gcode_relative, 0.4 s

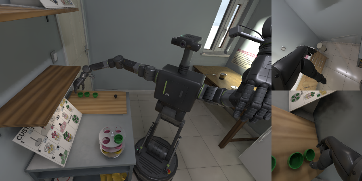R 279 -801 77, 0 -18 -98, 100 0 0, 40, tips 15 9 124, 15 84 125, 6 44 74, -10 40 66, -21 39 60. L 419 243 580, 0 0 -100, -100 0 0, 96, tips 15 12 123, 21 -106 124, 4 -106 125, -13 -107 122, -28 -104 102. Base. Camera 823 132 783, -72 -42 -56, -55 83 9

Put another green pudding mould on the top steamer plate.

T1 G91 G1 X0.6 Y1.2 Z-31.3 A0.0 B0.0 C0.0 S35.0
T1 M100 (thumb) 0.9 3.1 0.0
T1 M100 (index) 0.0 -5.2 0.0
